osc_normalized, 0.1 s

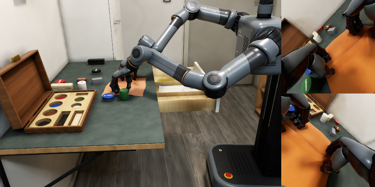R 723 -13 817, 2 0 -100, 100 8 2, 50, tips 18 11 124, 26 77 125, 6 77 124, -15 78 121. L 728 151 818, 3 0 -100, -99 16 -3, 32, tips 20 -21 124, 26 -70 125, 6 -70 125, -15 -69 121. Base. Camera 506 1247 1296, 11 -90 -41, -99 -10 -4

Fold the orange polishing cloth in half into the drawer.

[0.000, 0.000, 0.000, 0.000, 0.000, 0.000, 0.27, 0.000, 0.000, 0.000, 0.000, 0.000, 0.000, 0.000, 0.000, 0.000, 0.000, 0.000, 0.000, 0.000, 0.000, 0.000, 0.000, 0.000, 0.000, 0.75, 0.000, 0.000, 0.000, -0.001, 0.007, -0.003, 0.000, 0.009, -0.001, 0.000, 0.000, 0.000, 0.000, 0.000, 0.000]
